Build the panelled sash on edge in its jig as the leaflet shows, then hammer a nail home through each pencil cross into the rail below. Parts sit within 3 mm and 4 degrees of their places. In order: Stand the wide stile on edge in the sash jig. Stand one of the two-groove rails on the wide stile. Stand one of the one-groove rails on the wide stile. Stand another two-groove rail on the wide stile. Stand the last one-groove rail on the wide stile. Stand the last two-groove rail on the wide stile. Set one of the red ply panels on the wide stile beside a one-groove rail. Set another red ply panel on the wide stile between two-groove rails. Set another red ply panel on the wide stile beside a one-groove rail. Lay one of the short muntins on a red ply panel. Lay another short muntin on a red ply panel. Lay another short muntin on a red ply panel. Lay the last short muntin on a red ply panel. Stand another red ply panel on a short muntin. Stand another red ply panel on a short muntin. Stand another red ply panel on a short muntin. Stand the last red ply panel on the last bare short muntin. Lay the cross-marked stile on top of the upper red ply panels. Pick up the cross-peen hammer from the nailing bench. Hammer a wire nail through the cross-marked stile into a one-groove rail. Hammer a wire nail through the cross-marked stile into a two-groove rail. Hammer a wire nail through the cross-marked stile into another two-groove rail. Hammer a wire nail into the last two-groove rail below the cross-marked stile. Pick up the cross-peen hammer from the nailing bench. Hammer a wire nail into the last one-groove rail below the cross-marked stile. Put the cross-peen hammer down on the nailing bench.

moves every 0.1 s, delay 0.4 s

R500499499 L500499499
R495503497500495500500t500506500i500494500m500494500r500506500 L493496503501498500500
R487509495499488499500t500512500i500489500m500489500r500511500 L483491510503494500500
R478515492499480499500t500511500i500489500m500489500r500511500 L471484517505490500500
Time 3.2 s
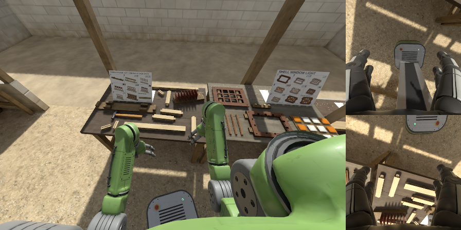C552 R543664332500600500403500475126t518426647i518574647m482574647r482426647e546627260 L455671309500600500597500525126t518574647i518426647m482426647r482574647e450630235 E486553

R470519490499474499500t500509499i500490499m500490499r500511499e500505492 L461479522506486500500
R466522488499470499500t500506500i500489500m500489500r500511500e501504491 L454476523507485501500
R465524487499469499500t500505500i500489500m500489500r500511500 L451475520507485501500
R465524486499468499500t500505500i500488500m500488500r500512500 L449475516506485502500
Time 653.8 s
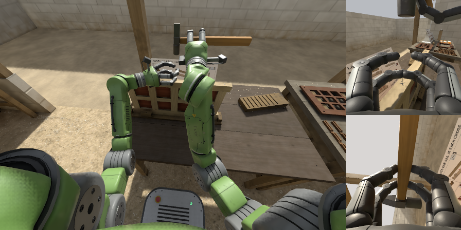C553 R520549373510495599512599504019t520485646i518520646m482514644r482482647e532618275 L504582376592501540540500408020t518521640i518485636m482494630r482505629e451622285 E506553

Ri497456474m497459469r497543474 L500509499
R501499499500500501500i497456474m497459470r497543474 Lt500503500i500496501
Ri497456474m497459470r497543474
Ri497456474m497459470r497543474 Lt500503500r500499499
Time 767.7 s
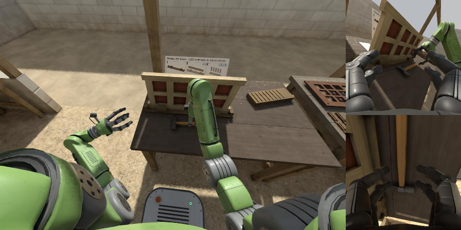C553 R530641351503598520498520402050t518467647i518533647m482533647r482467646e544620275 L441627346584489553544456422094t518555647i518445647m482445646r482555646e443642259 E506553

R524470456518501497500
R519475464514501498500
R514481473510501498500
R508490485505501499500
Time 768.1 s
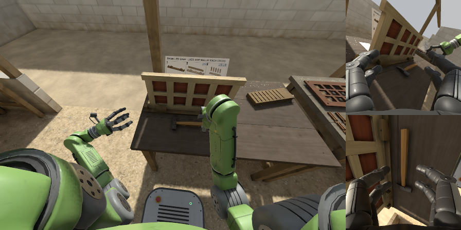C553 R545624334506585553499553415050t518467647i518533647m482533647r482467646e550630249 L441628346584490553544456422094t518555647i518445647m482445646r482555646e443642259 E506553

hold
hold
hold
hold
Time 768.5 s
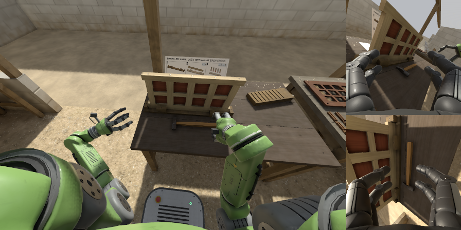C553 R551614321509573568500568427050t518467647i518533647m482533647r482467646e552633238 L441627346584490553544456422094t518555647i518445647m482445646r482555646e443642259 E506553

hold
hold
Re504483473
Re504483473
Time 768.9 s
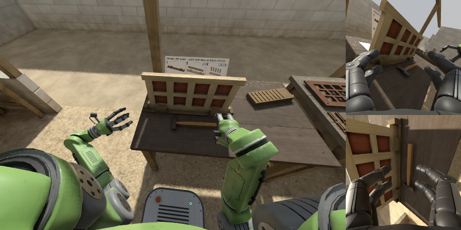C553 R552614321509573568499568427050t518467647i518533647m482533647r482467646e552633238 L441628346584490554544456422094t518555647i518445647m482445646r482555646e443642259 E506553

Re504483473
Re504483473
Re504483473
hold
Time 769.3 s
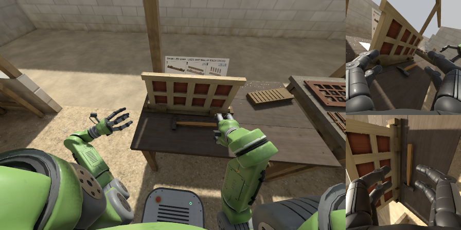C553 R552614321509573568499568427050t518467647i518533647m482533647r482467646e552633238 L441628346584490554544456422094t518555647i518445647m482445646r482555646e443642259 E506553

hold
hold
hold
hold
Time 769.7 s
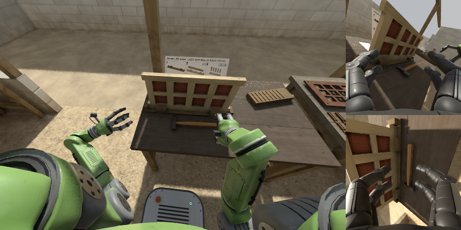C553 R552614321509573568499568427050t518467647i518533647m482533647r482467646e552633238 L441628346584490554544456422094t518555647i518445647m482445646r482555646e443642259 E506553

done
